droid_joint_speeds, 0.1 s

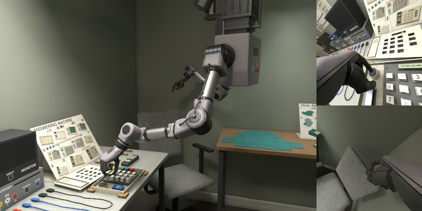R joints 34 28 99 28 -94 4, 592 -425 369, 0 0 -100, 100 0 0, 0, tips 33 78 94, 26 110 121, 5 40 64, -11 37 59, -27 36 54. L joints -7 36 82 7 -53 57, 411 583 70, -1 -3 -100, -66 -75 3, 13, tips 15 -27 124, 22 -66 126, 5 -43 74, -11 -40 66, -27 -38 59. Torso joints 730. Base. Camera -374 1344 543, 55 -82 -14, -83 -56 -1

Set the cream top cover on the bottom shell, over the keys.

[0.00, 0.00, 0.00, 0.00, 0.00, 0.00, 1.00, 0.000, 0.000, 0.000, 0.000, 0.000, 0.000, 0.000, 0.000, 0.000, 0.000, 0.000, 0.000, 0.000, 0.000, 0.000, 0.29, -0.13, -0.23, -0.16, -0.40, 0.48, 0.87, 0.000, 0.000, 0.000, 0.000, 0.000, 0.000, 0.000, 0.000, 0.000, 0.000, 0.000, 0.000, 0.000, 0.000, 0.000, 0.000, 0.000, 0.000, 0.00]
